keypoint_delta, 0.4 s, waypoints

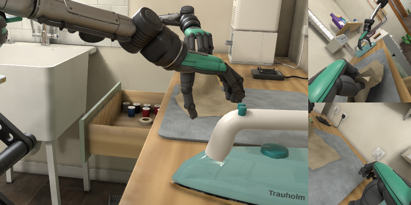R 125 210 660, 31 94 12, 88 -34 34, 73, tips 15 3 125, 21 91 126, 4 91 125, -12 91 122, -27 92 108. L 132 201 1041, 8 88 -46, -12 47 87, 0, tips 16 -41 125, 22 -53 126, 3 -50 127, -12 -47 122, -28 -49 109. Camera 471, 1 31 95, 100 -3 0

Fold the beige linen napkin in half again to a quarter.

R500500500496502498504499501t500500500i500500500m500500500r500500500l500501500 L500501501500500500500500500t506458475i497525487m503515492r500499500l500499500
